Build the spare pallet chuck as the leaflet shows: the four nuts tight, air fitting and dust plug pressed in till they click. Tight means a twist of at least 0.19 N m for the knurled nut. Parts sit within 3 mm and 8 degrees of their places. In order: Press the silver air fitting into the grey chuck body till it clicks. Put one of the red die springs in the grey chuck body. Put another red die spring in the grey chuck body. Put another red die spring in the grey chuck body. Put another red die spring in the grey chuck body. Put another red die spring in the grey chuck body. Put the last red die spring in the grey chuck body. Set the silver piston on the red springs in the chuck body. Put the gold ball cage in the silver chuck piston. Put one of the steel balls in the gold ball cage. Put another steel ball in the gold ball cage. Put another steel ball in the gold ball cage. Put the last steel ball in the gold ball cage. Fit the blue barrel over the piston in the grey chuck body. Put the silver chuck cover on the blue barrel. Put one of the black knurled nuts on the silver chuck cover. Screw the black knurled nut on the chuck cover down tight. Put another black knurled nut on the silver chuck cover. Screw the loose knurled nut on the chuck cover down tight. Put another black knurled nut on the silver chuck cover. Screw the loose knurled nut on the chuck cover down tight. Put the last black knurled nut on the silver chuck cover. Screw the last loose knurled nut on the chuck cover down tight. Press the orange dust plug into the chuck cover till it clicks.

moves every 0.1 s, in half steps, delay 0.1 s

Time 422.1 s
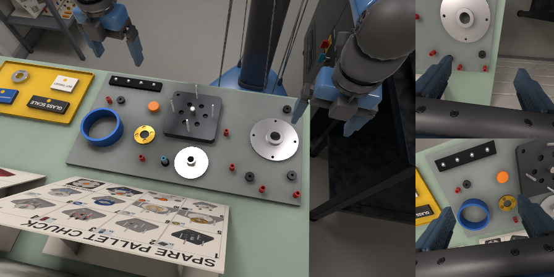C562 R451613363500600500596500471094e484578431 L561613315500600500596500471094e588570388

hold
B502500500
B507501500
B514502500
B520502500
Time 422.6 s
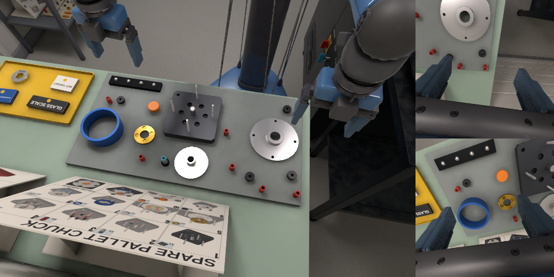C562 R450613361500600500596500471094e484578430 L561612313500600500596500471094e588570387

R500504493 B524502500
B526503500
B526503499
B525502499
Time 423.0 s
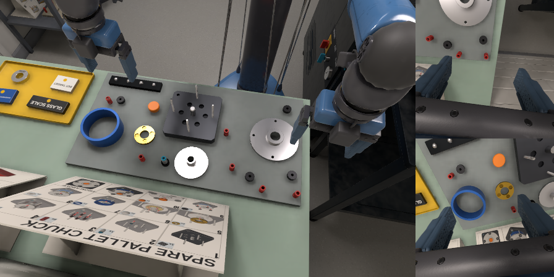C562 R448613349500600500596500471094e482578420 L559613302500600500596500471094e586570377

B521502500
B516502500
B510501500
hold
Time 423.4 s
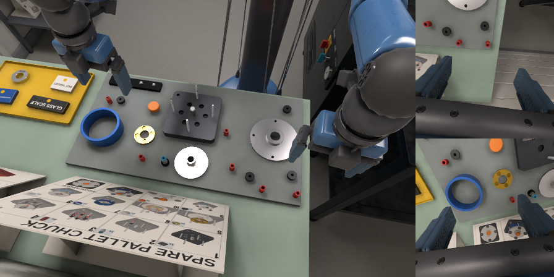C562 R446613341500600500596500471094e480578411 L557613293500600500596500471094e584570367

hold
hold
hold
hold
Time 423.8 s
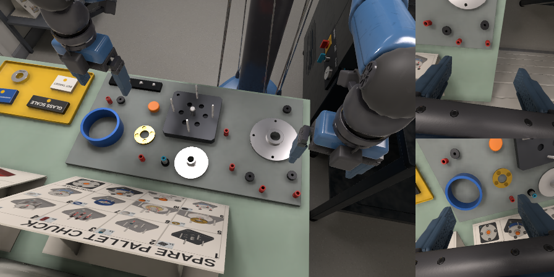C562 R446613341500600500596500471094e480578410 L557613293500600500596500471094e584570367

hold
hold
hold
L501498503
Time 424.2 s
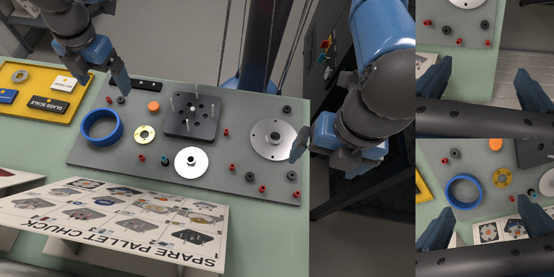C562 R446613341500600500596500471094e480578410 L557613293500600500596500471094e584570367

hold
R501500503 L501500503
R500512500e500512500 L500512500e500512500
R500528500e500528500 L499528497e500528500
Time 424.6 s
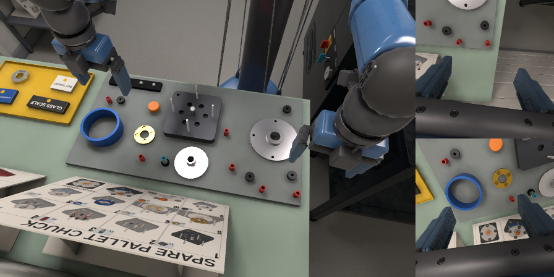C562 R446613341500600500596500471094e480578410 L557613293500600500596500471094e584570367

R500536500e500538500 L499536497e500538500
R499534497e498536499 L500534500e500536500
R500524500e499526497 L500524500e500526500
hold
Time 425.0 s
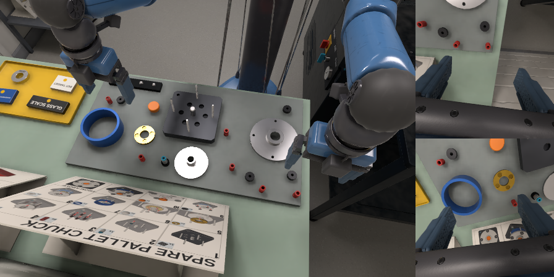C562 R446621341500600500596500471094e480585410 L557621293500600500596500471094e584578367

hold
L501498503
R500500500
hold
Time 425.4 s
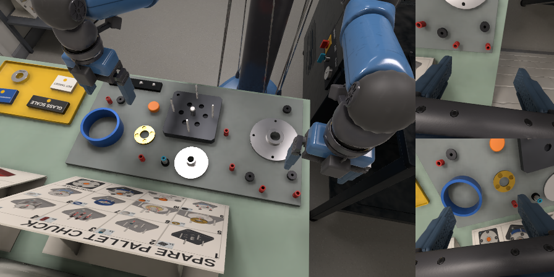C562 R446622341500600500596500471094e480586410 L557622293500600500596500471094e584579367

R503504495500500500460 L500504500500500500460
R514514487500498500460 L501516498500500500460
R529528473500498500460 L504534498500500500460
R548546454500496500500 L505552496500500500460
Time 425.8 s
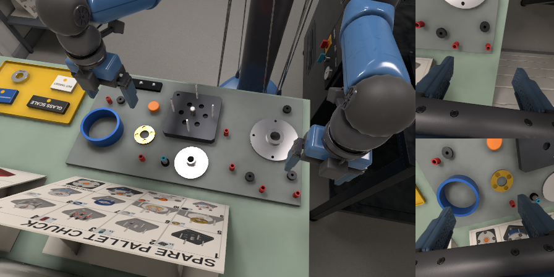C562 R448624339500600500596500472094e480586409 L557624293500600500596500471081e584579367

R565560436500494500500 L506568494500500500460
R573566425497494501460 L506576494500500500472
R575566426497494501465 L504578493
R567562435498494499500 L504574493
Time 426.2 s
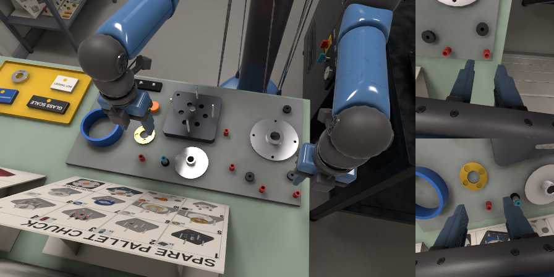C562 R463638324500600500597500476054e485583402 L558640292500600501596500471032e584579367

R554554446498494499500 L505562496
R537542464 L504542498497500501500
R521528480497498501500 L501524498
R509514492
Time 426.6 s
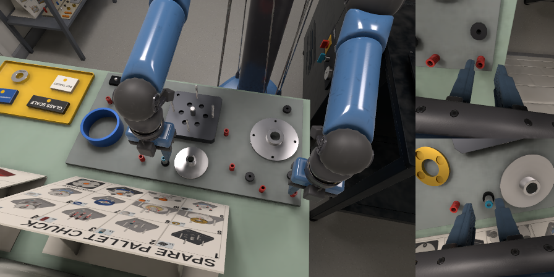C562 R474649314500600501598500479032e488575392 L559652290500600500596500471032e584578365

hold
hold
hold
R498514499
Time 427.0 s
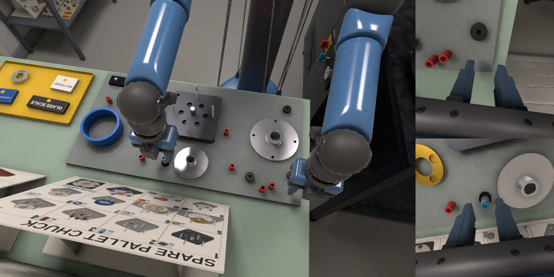C562 R474650314500600500598500479032e489574391 L559653291500600500596500471032e584577365

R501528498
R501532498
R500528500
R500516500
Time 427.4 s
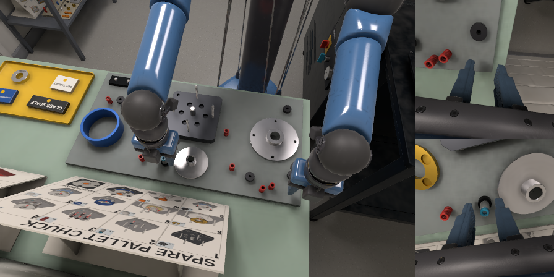C562 R474656313500600500598500479032e488572388 L559653290500600500596500471032e584577365

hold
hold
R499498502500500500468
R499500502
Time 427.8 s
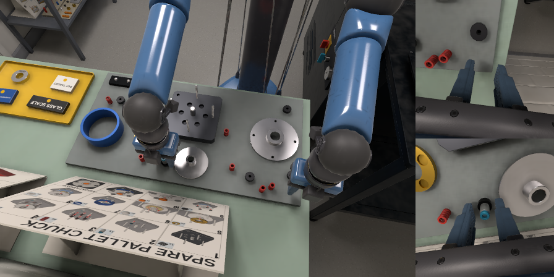C562 R474657313500600500598500479032e488571387 L559653290500600500596500471032e584577365

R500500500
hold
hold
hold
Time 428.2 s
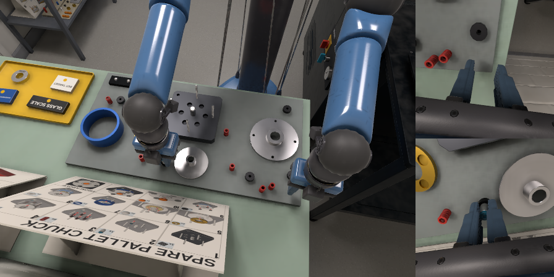C562 R474657313500600500598500479013e488571387 L559653290500600500596500471032e584577365

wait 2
R500490500 L494500503500510500500
R501478503 L487500506500526500500
R503462515 L476500509500544500500
R504450533 L467498513500560500500
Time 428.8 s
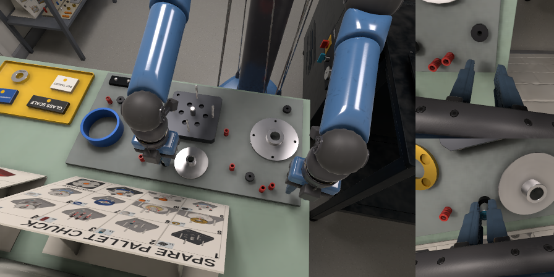C562 R474655313500600500598500479013e488573389 L557653291500600500592500462032e584578365

R506448554 L464498514500566500500
R509450572 L467498513500564500500
R511450585 L467498513500562500500
R512448595 L468500512500558500500
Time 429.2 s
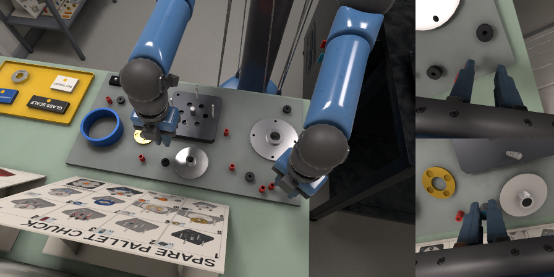C562 R476644324500600499598500479013e491585403 L550653294500600500564500423032e580577366

R514454600 L474500508500546500500
R513466602 L484498507500530500500
R513484602 L493498505500516500500
R513504598
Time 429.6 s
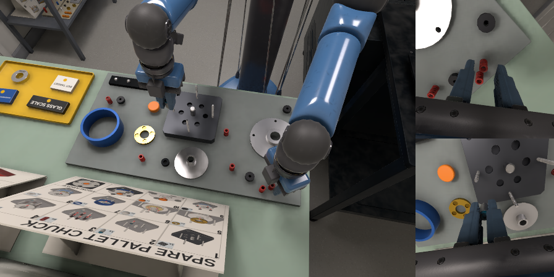C562 R478634346500600499598500479013e494594422 L544653296500600500534500406032e578577366

R512530583
R509554565
R506564542
R502562520
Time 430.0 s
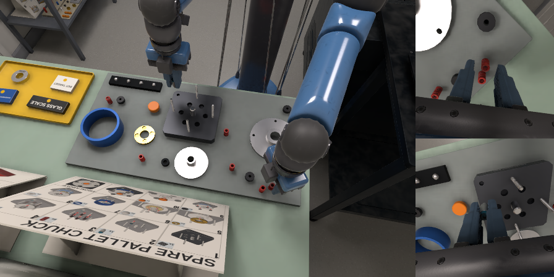C562 R481640364500600500598500479013e498598440 L544653296500600500531500405032e578577366

R500548507
R499532502
R500516500
hold
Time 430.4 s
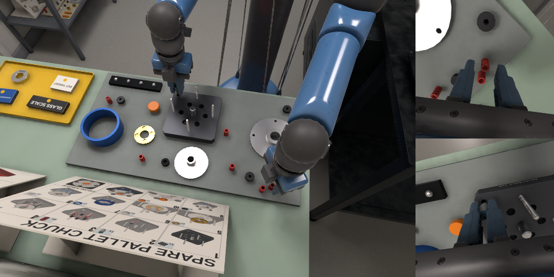C562 R481651367500600500598500479013e499599444 L544653296500600500531500405032e578577366

hold
hold
R498502499
R498504499
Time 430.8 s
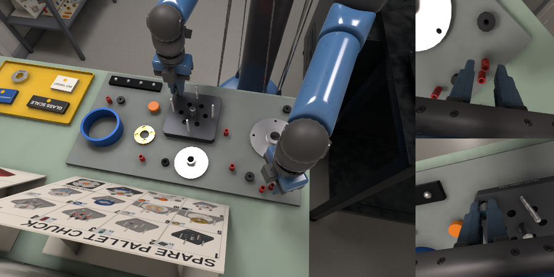C562 R481651367500600500598500479013e499599445 L544653296500600500531500405032e578577366

R498508499
R500510500
hold
hold
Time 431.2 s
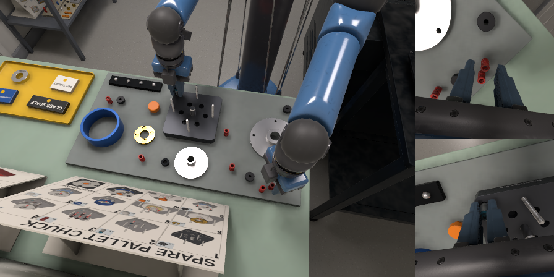C562 R481653366500600500598500479013e499599444 L544653296500600500531500405032e578577366

R500504500
hold
hold
R498504499
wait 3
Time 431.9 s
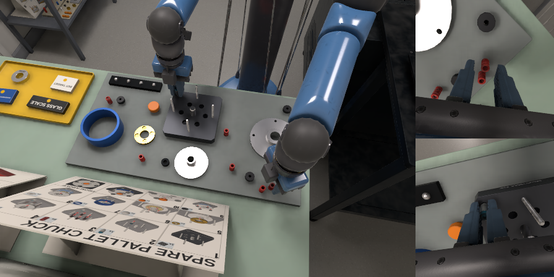C562 R481653367500600500598500479013e499599444 L544653296500600500531500405032e578577366

R500504500
hold
hold
R498504499
hold
R499504497
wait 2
R501504498
hold
R502504501
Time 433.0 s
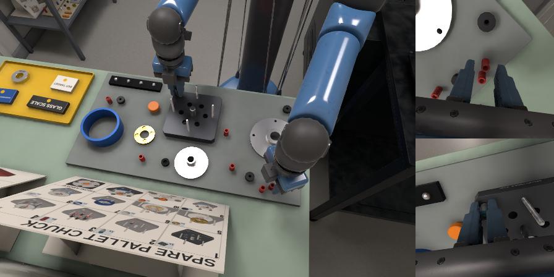C562 R481653367500600500598500479013e498599444 L544653296500600500531500405032e578577366

hold
R499504502501500498500
hold
hold
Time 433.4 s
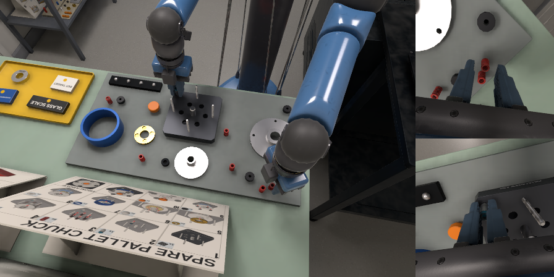C562 R481653367500600500598500479013e499599444 L544653296500600500531500405032e578577366

hold
R501498498
hold
L500500500
hold
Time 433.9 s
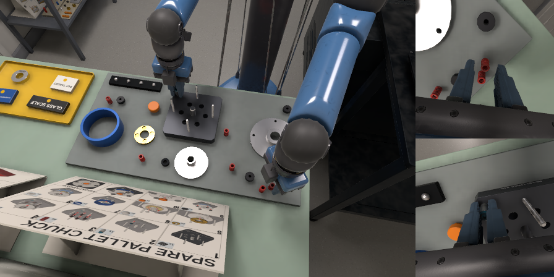C562 R481653367500600500598500479013e498599444 L544653296500600500531500405032e578577366

hold
R500506500
R500514500
R500516500
R500520500
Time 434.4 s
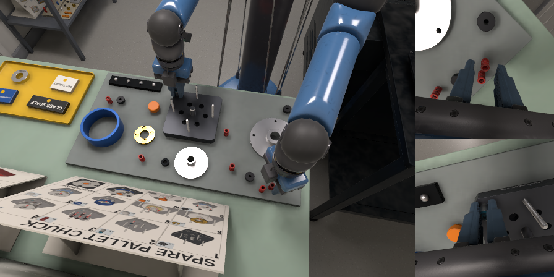C562 R481654367500600500598500479013e498599444 L544653296500600500531500405032e577576366

R500522500
R500524500
R501524498
hold
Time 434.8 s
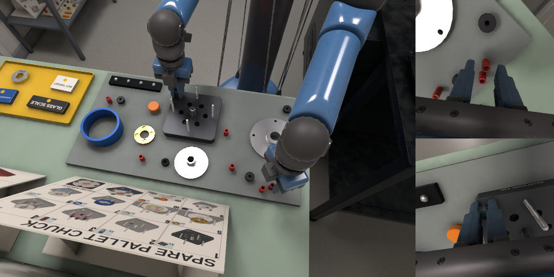C562 R481655367500600500598500479013e498599444 L544653296500600500531500405032e577576366

hold
hold
R500510500
R500504500
R500498500
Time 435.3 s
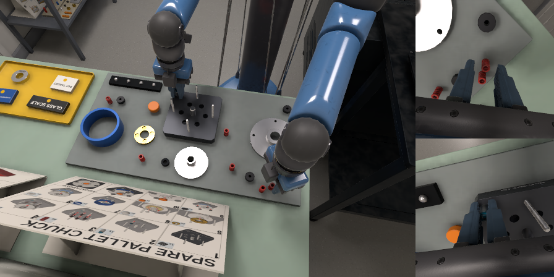C562 R481655367500600500598500479013e498599444 L544653296500600500531500405032e578577366

R501496498
hold
hold
L500508500500506500500
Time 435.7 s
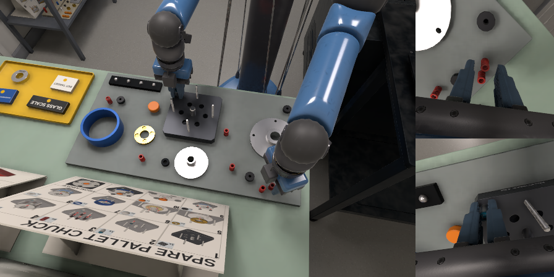C562 R481655367500600500598500479013e499599445 L544653296500600500531500405032e578577366

R501498498 L500518500500512500500
L500522500500512500500
L500520500500510500500
L500512500
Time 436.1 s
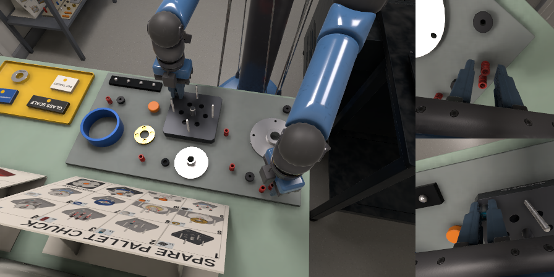C562 R481655367500600500598500479013e499599444 L544657296500600500524500403032e577575365

hold
hold
R500498500500500500511 L501500498499500502468
hold
L502500501500500500500
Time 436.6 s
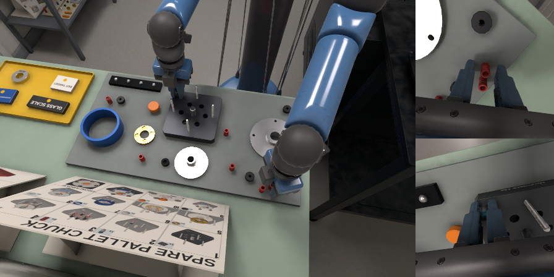C562 R481655367500600500598500479013e499599444 L544658296500600500523500403032e577575365

hold
hold
hold
hold
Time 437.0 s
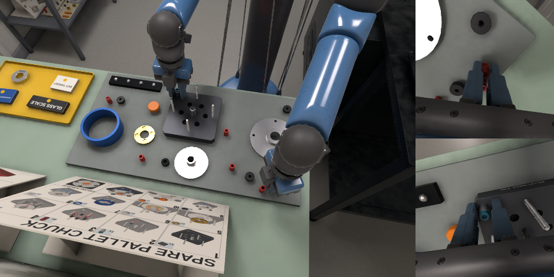C562 R481655366500600500598500479024e498599444 L544658296500600500523500403012e577575365

hold
R502480501500500500508 L496484502
R500460500 L492466509500502500500
R496460500500504500500 L479446529500508500500
R486468501500510500500 L463428548500512500500
